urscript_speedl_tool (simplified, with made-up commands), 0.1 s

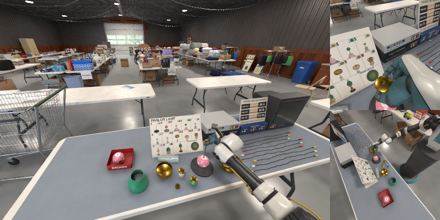R 268 549 604, -49 78 39, 60 -2 80, 23, tips 15 20 124, 15 71 125, 6 45 62, -10 42 56, -22 42 51. Base. Camera 1530, 0 47 88, 100 0 0

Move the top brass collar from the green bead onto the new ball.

speedl(in_tool([-0.008, -0.003, 0.015, 0.00, 0.00, 0.00]), a=5)
rq_move(235)
set_thumb([0.000, 0.000, 0.000])
set_index([0.000, 0.000, 0.000])
set_middle([0.000, 0.000, 0.000])
set_ring([0.000, 0.000, 0.000])
set_little([0.000, 0.000, 0.000])
set_base([0.000, 0.000, 0.00])
